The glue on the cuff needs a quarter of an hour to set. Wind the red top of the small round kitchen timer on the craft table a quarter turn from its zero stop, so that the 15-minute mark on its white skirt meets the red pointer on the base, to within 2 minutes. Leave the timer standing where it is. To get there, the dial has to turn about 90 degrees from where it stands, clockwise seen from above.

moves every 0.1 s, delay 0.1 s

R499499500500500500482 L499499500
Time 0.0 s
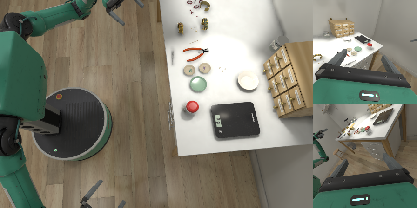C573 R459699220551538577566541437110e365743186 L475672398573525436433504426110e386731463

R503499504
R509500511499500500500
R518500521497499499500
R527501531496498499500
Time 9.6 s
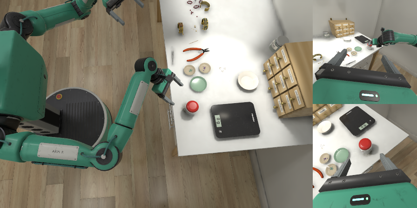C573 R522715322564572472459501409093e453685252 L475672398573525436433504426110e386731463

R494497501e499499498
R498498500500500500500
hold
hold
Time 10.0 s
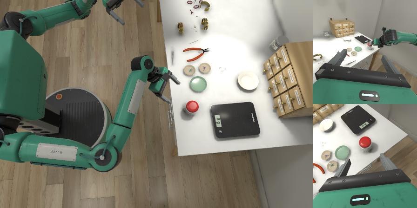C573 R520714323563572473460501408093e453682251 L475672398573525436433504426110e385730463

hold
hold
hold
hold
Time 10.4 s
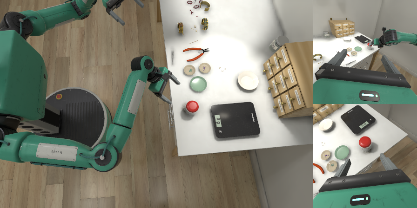C573 R520714323563572473460500408093e453683251 L475672398573525436433504426110e385731463

hold
hold
hold
hold
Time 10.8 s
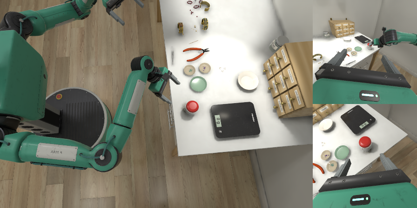C573 R520714323563572473460500408093e453682251 L475672398573525436433504426110e385731463

done
